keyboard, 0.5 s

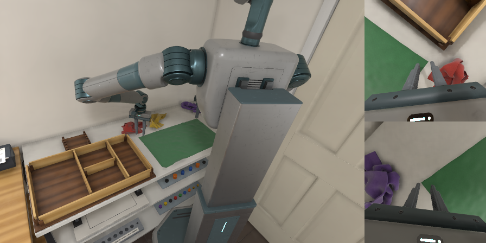R 218 818 1328, 0 100 1, -14 1 -99, 34. L -176 822 1038, 0 100 0, -99 0 14, 35. Base. Camera 855, 7 56 83, 99 -12 0

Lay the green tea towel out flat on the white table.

R> d2 f5 L> d1 f4 s1
